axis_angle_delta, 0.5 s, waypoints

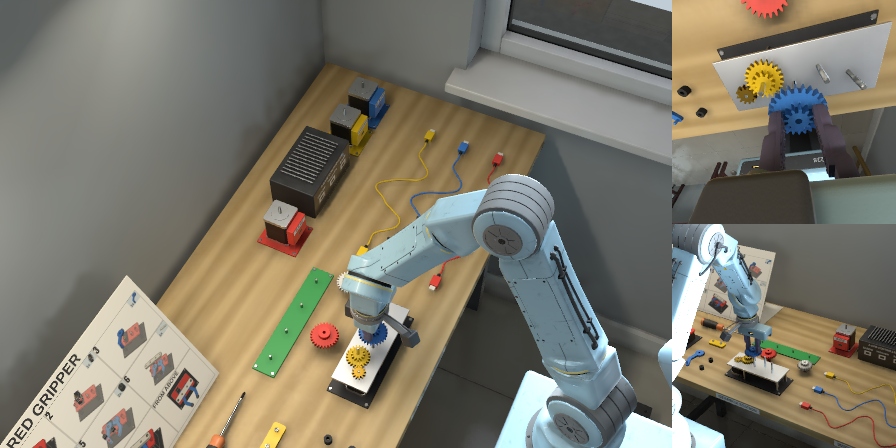R 469 -4 128, 1 0 -100, 1 -100 0, 26. Camera 119 715 1603, 29 -51 -81, -89 -45 -4

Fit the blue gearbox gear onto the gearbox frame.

position: 0.0 0.0 -2.8; rotation: -0.14 -0.95 0.28 0.1; gripper: 0.0
